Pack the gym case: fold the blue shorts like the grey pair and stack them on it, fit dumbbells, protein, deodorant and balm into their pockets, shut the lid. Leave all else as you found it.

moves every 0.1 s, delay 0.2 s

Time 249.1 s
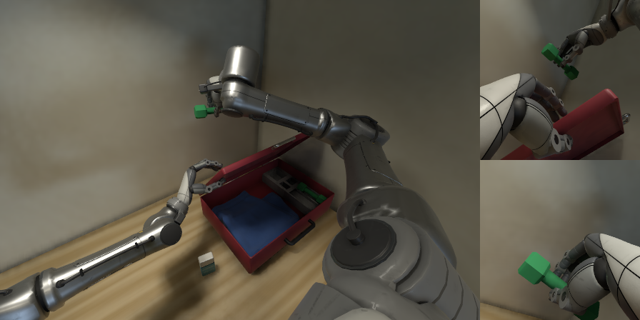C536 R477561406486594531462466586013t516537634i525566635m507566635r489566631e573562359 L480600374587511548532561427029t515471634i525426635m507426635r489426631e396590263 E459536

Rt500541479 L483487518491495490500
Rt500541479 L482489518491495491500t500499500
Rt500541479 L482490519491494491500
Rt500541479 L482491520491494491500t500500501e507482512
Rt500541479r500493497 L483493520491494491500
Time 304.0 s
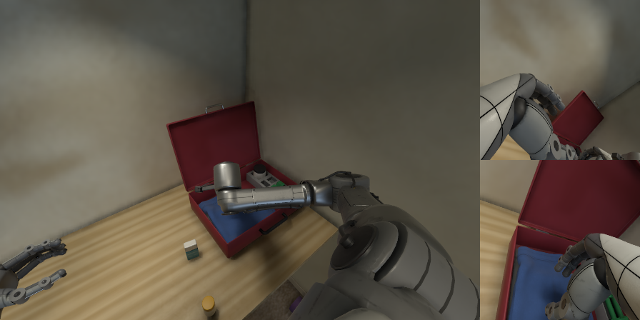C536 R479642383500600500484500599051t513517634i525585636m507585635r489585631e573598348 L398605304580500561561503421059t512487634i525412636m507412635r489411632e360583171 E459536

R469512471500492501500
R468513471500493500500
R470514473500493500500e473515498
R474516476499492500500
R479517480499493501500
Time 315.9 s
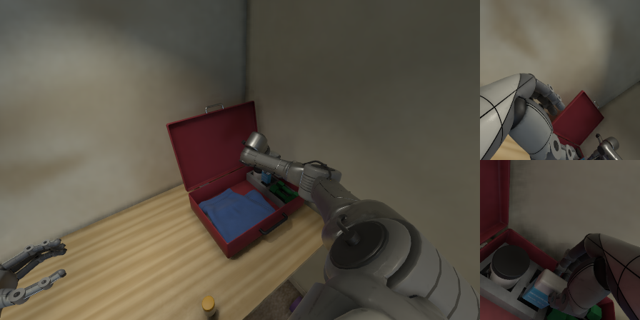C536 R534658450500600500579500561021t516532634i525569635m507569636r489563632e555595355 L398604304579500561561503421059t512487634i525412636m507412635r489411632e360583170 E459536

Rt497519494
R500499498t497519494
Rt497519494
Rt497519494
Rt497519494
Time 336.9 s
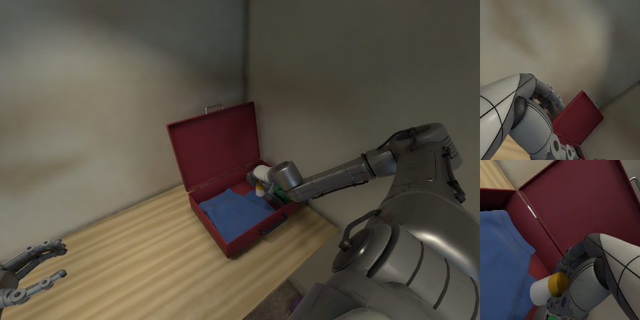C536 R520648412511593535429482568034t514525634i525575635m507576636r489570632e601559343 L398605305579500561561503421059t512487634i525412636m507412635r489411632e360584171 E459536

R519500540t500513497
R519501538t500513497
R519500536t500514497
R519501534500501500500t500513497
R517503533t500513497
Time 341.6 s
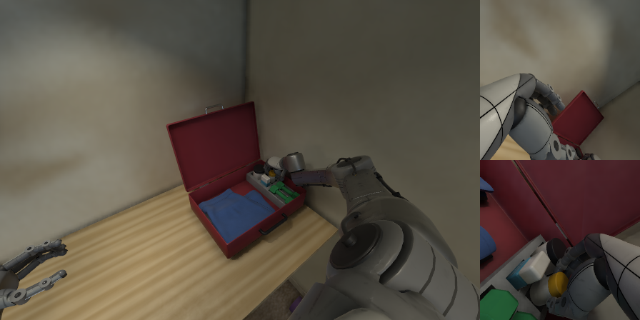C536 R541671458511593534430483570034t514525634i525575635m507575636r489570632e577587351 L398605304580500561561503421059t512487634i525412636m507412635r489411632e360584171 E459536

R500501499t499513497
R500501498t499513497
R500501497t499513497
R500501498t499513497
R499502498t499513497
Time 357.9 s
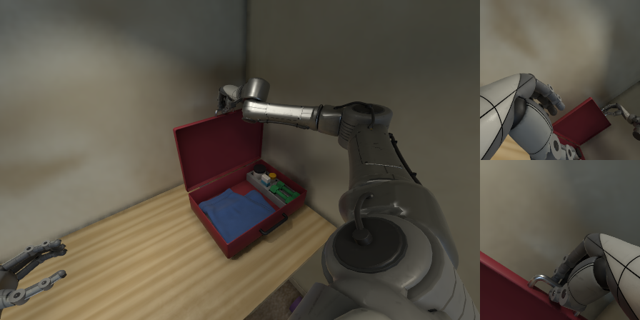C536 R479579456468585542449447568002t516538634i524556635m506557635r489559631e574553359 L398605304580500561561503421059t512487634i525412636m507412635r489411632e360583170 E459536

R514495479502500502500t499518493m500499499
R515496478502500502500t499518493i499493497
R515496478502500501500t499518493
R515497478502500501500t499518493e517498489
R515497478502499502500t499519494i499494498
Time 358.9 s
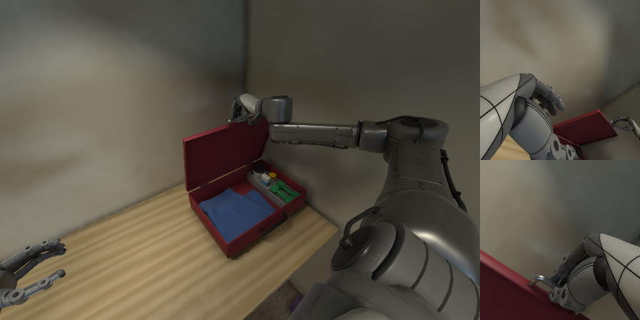C536 R494581437463579549452439563004t516537635i525556635m506557635r489558630e597556345 L398604304580500561561503421059t512487634i525412636m507412635r489411632e360583169 E459536

R514502478502499502500t499519493
R514502478502500501500t499519493
R514503478502500501500t499519493m499500500
R514504478502500502500t499519493
R514504478502500502500t499519493e511516485
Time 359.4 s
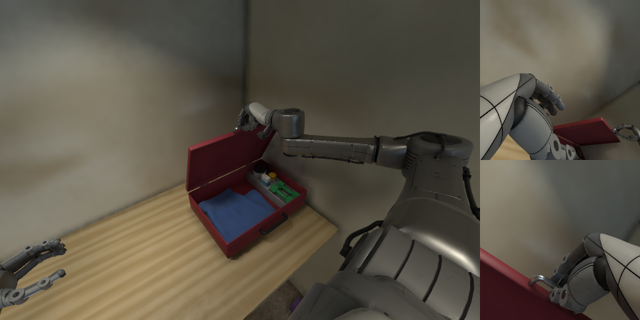C536 R501585427460576552454435560004t516537635i525556635m507558635r489558630e605562337 L398604304580500561561503421059t512487634i525412636m507412635r489411632e360583170 E459536

R513505479502499501500t499519493
R513505480502499501500t499519493
R512505481502500501500t499519493i498492496
R510505483501500501500t499519493e506516487
R509504486501500501500t499519493i498491496m500498499e504513490
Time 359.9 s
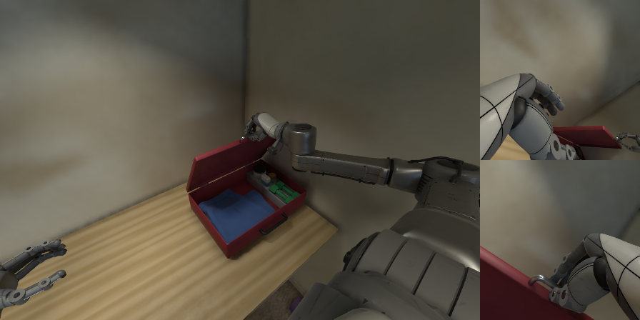C536 R507590419458572555456431557005t516537635i525558636m506559636r489559631e612572328 L398605304580500561561503421059t512487634i525412636m507412635r489411632e360583170 E459536

R507503488501500501500t499519493i498490496e503510492
R505503490t499519493e501508494
R504501492t499518493e500505497
R502500494500499501500t499518493e500503499
Rt499518493
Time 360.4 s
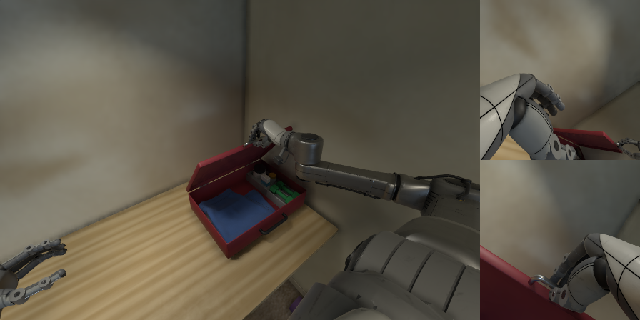C536 R511594414457571556457429556005t516537634i525559636m506560636r489559631e615580322 L398605304580500561561503421059t512487634i525412636m507412635r489411632e360583170 E459536

R501498496500500500500t499518494
Rt499518494
Rt499518494
Rt499518493
R500499496t499519493
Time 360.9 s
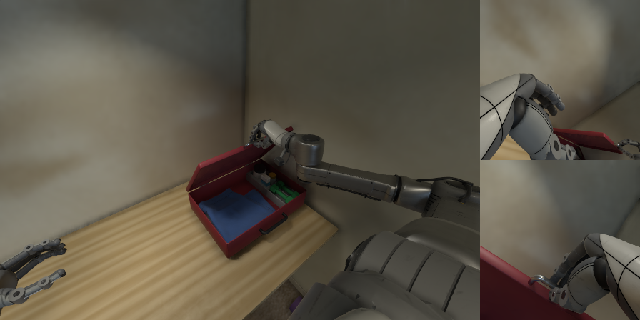C536 R511593414456570557458429556006t516537634i525559636m506560636r489559631e616581321 L398604304580500561561503421059t512487634i525412636m507412635r489411632e360583170 E459536

R500500496t499518493
R501503495t499518494e498502500
R502506494500499499500t499518494
R503509492t498518494
R504511492501500501500t498518494m500498500
R505512491t498518494
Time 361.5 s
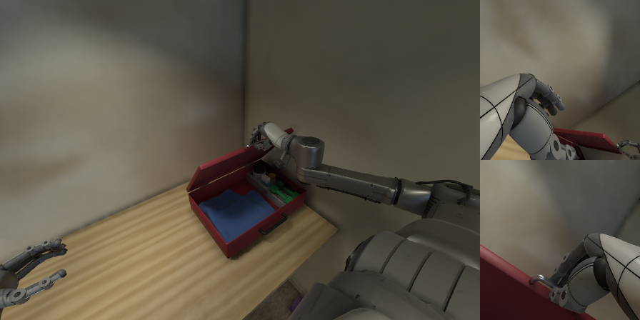C536 R511596413457570557457429555005t516538634i525559636m506560636r489559630e616583320 L398605304580500561561504420059t512487634i525412636m507412635r489411632e360584171 E459536

R506514489501500501500t498518494
R507515488501500501500t498517494
R507514488501500502500t498517494m500498499
R507514488502499502500t498516494r500498499
R507514488t498516494
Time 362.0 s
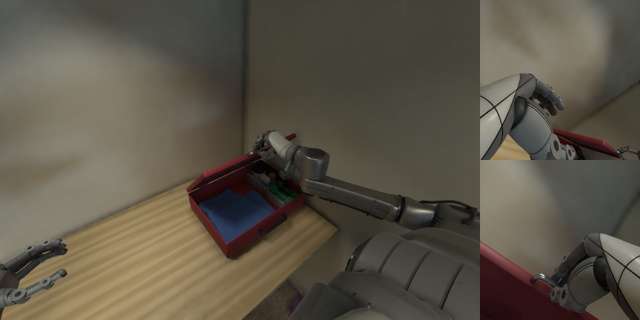C536 R515601409456568558458427554004t517539634i525558636m506560636r489560631e616592312 L398605305580500561561503421059t512487634i525412636m507412635r489411632e360584171 E459536

R506515487501500501500t498516494
R506514487501500501500t498516494
R506514488502500502500t497515494
R506514488t497515494
R506514488501500502500t497515495
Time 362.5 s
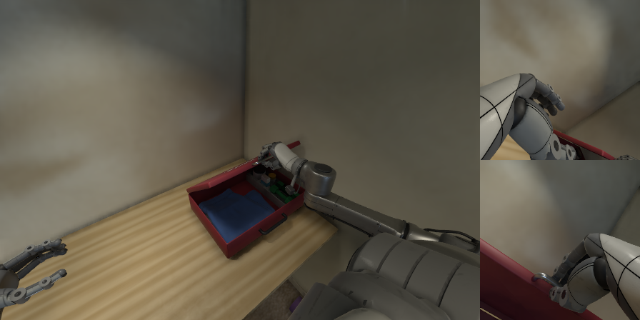C536 R519609403454565560460424551002t517540634i524557635m506559636r488560631e615604300 L398605305580500561561503421059t512487634i525412636m507412635r489411632e360584171 E459536

R506514488502499502500t497515495
R506514489t497515495
R505514489501500501500t497515495
R505514489502500502500t497515495
R506515489502500502500t497515495
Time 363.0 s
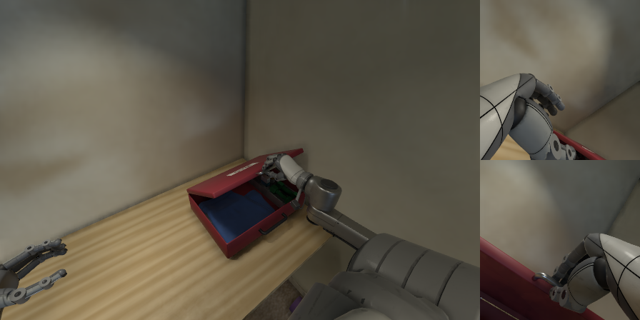C536 R523617398452562562462421548002t517540633i524557635m506559636r488560631e611616288 L398605305580500561561503421059t512487634i525412636m507412635r489411632e360584171 E459536

R506514490502500502500t497515495
R505514490t497515495
R505514491501500501500t496515495
R505515491502500501500t496515495
R505516491502500502500t496515495i499492497
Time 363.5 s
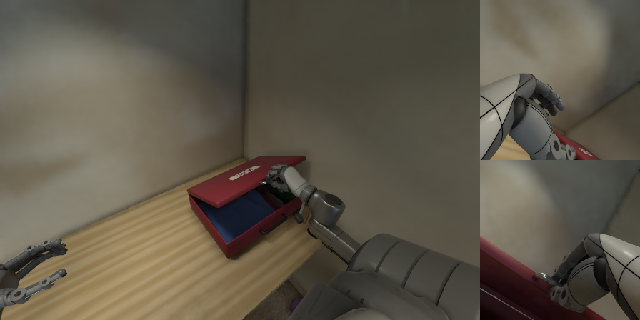C536 R527625394451558565464419546002t517540634i524557635m506558636r488560630e603626276 L398605305580500561561503421059t512487634i525412636m507412635r489411632e360584171 E459536

R505516491t496515495r500497499e478517485
R504514492501500501500t496515494e481514488
R503512494501500501500t496516494
R502508495501499501500t496516494i499493497m500496497r500498499
R502507495501500501500t496515494
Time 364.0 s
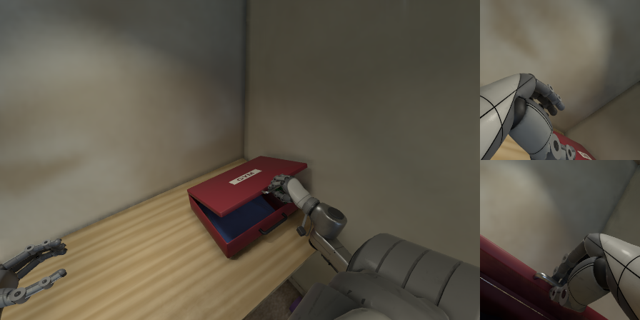C536 R529633390450555566466417544002t517539634i525556635m506558636r488559630e593634267 L398605305579500561561503421059t512487634i525412636m507412635r489411632e360584171 E459536

R501504496t496515494m500497498
R501501497t496516494m500498499
Rt496516494
Rt496516494
Rt496516494
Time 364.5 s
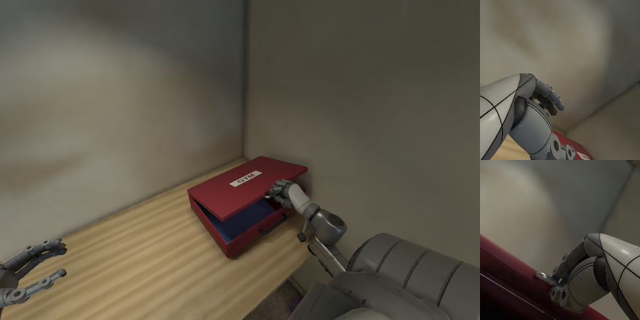C536 R530637389449554567467416542001t517539633i525556635m507557634r488559630e589637264 L398605305580500561561503421059t512487634i525412636m507412635r489411632e360583171 E459536

Rt496516494
Rt496515494
R501499497t496515494
R501501497501500500500t496515494
R502504496501500501500t496515495
R503506496501500501500t495515495
R503510495502500501500t495515495
R504514495502500502500t495515495
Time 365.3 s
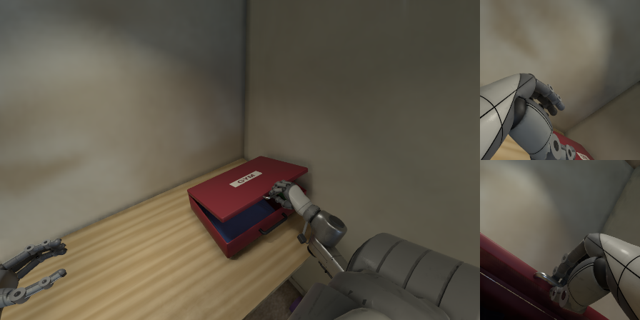C536 R530639388448553567467415542001t517539633i525556635m507557634r488559630e587638263 L398605305580500561561503421059t512487634i525412636m507412635r489411632e360583171 E459536

R504517495502500502500t495515495
R504517495t495515495
R503517495501500501500t495515495
R503517495502500502500t495515495m500499500
R504517496t495516495
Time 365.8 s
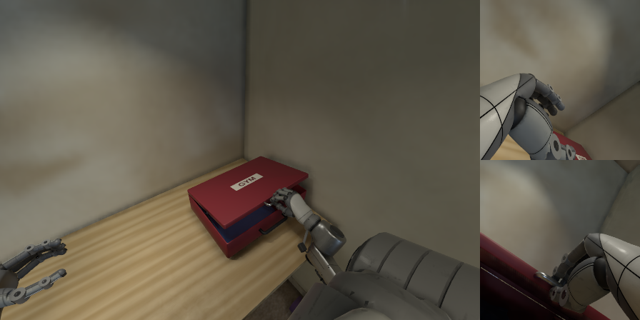C536 R532647387447549569470413539001t517539634i525556635m507557634r488559630e580641260 L398605305579500561561503421059t512487634i525412636m507412635r489411632e360583171 E459536

R503517497501500501500t495516494
R503516497502500501500t495515494
R502516497t495515494r501497499
R502513498501500501500t495515495
R502510498t495514495
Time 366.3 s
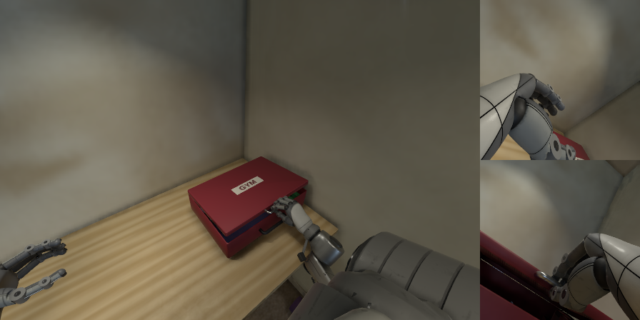C536 R533656385446545571472411536001t517540634i525556635m507558635r488559630e573644259 L398605305580500561561503421059t512487634i525412636m507412635r489411632e360584171 E459536

R501509499t495514495r500497499
R501506499t495514495
Rt495515495i498493498m500498499
Rt495514495
Rt495514495
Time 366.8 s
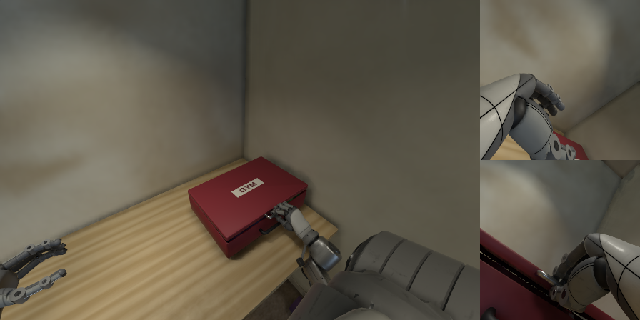C536 R534662385445544571473410535000t517541633i525556635m507557635r489559630e570645260 L398605305580500561561503421059t512487634i525412636m507412635r489411632e360583171 E459536

Rt495514495i498493497
Rt495515495
Rt495515495
R501499500t495515495
R501500501t494514495i499493497
Rt494514494
Rt494514495r500497499
Rt494514495
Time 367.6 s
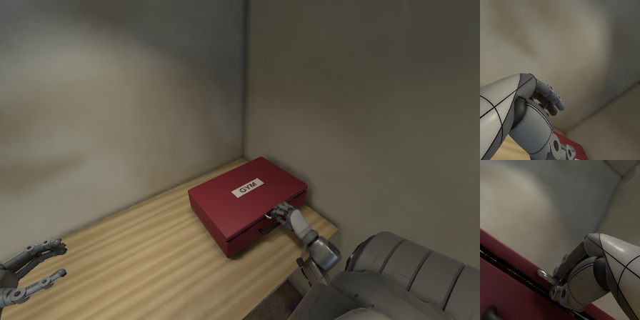C536 R534663385445544571473410535000t517541633i525555635m507556634r489559630e570645260 L398605305580500561561503421059t512487634i525412636m507412635r489411632e360584172 E459536

Rt494514495
Rt494514495r500497498
R501500499501500501500t494514495
R502501499t494514495
R502501499t494514495
R502502499t494514495
R502502498500501501500t494513495
R502502498t494513495r500497499
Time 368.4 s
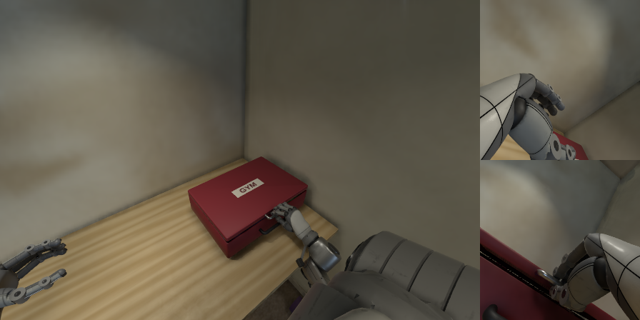C536 R534663385445543571473410534000t517542633i525555635m507556634r489559630e570645261 L398605305580500561561503421059t512487634i525412636m507412635r489411632e360584171 E459536

R502502499501500501500t494513495
R502502498t494513495
R502502498t494513495
R502503498t494513495
R502503498t494513495
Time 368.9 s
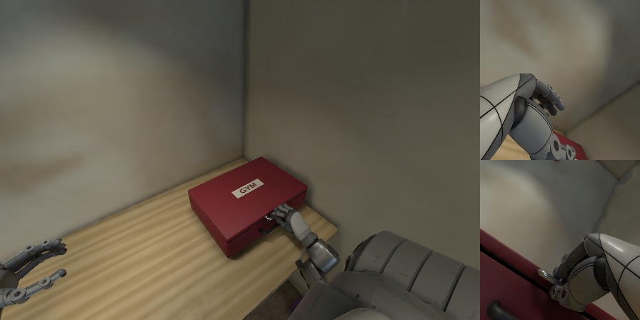C536 R534665385445542572475409533000t517542633i525555635m507556634r489559630e568646261 L398605305580500561561503421059t512487634i525412636m507412635r489411632e360583171 E459536

R502503498t494513495
R502502498t493513495m499500500
R502502498t493513495r500496498
R502503498t493513495
R502503498t493512495
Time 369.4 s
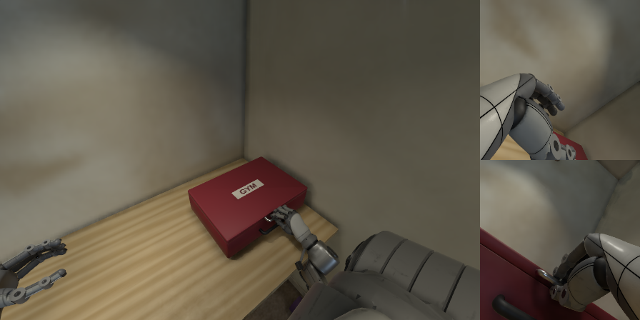C536 R534667385445542572475409533000t517542633i525555635m507556634r489559630e568646261 L398605305580500561561503421059t512487634i525412636m507412635r489411632e360583171 E459536

R501498499t493511496i498492497
Rt493510496
R502498498t493511496i498493497m500497498r500497499
R502499498t493511496i499494498
Rt493512496i499493498m500499500r500497499
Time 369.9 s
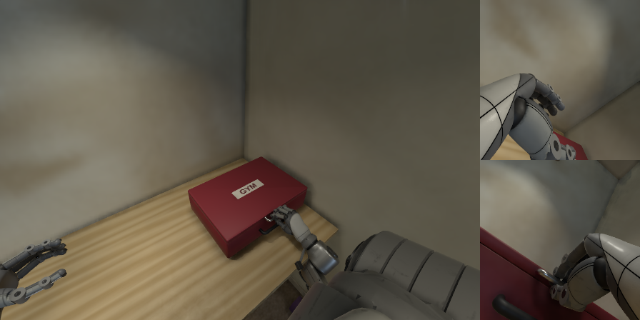C536 R534667385445542572475409533000t517543633i525555635m506556634r489559630e568646261 L398605305580500561561503421059t512487634i525412636m507412635r489411632e360584171 E459536

Rt493512496r500496498
R503499497501500501500t496507498i499496498r500498499
R503499497t499501499i499499499r500499500
R503499496t500500499i499500499m500500499r500501500
R504498496t500499500i499500500m500501499
R504497495i500501500m500501499r500501499
R504497495t500499500m500501499r500501499
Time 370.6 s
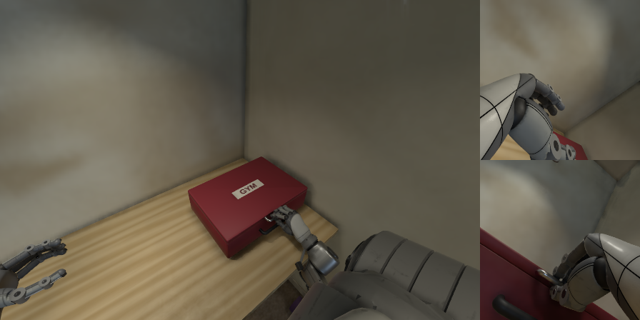C536 R534667385444541572475409532000t517541633i525557635m506556635r489560631e568646261 L398605305580500561561503421059t512487634i525412636m507412635r489411632e360583171 E459536

R504498495t500498499i500503499m500503499r500504500
R505498495t499492499i500511499m500509499r500509501
R507496493t498487499i500516498m500514499r500512501
R508495491t498488501i499516499m500514500
R509494489t499494501i499507500m500507501r500504500
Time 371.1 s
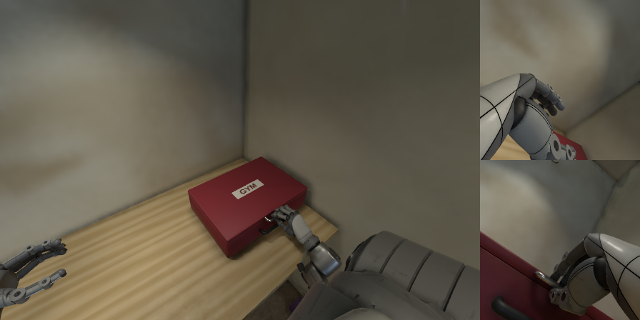C536 R535666383444541572475409532010t516536633i525563635m506563634r489565630e569645260 L398605305580500561561503421059t512487634i525412636m507412635r489411632e360584171 E459536

R510492487t500500501i499500501m500501501
R512490484500500500500i500497501
R514489482
R515486481t500501500
R515482481
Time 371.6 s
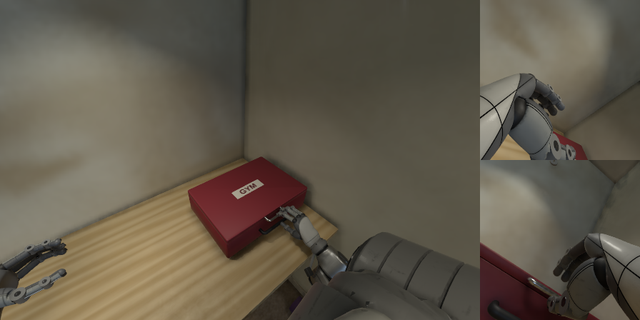C536 R540663377445541572475409533032t515527634i524575635m506575635r489574631e572643253 L398605305580500561561503421059t512487634i525412636m507412635r489411632e360584171 E459536

R514481481
R512481483
R511482486
R509483488
R508485490
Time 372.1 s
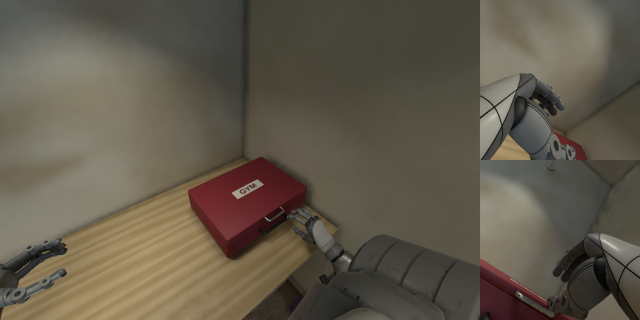C535 R547654368445541572475409533031t515527634i525574635m506574635r489574631e578639243 L398605305580500561561503421059t512487634i525412636m507412635r489411632e360584172 E459536

R506489493
R503492496
hold
R501499499
hold
